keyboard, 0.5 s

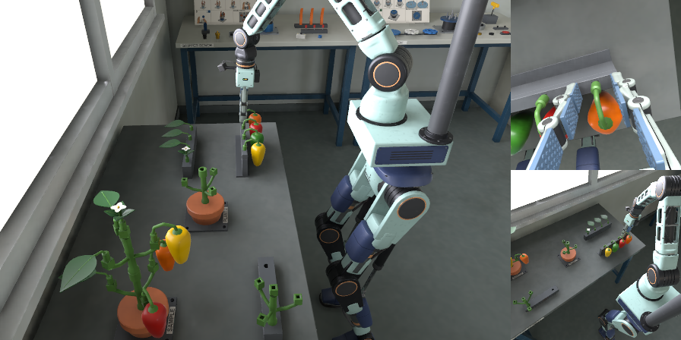R -42 706 1362, -6 100 0, -5 0 100, 41. Base. Camera 821, 0 58 82, 100 0 0

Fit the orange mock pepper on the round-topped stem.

> x39
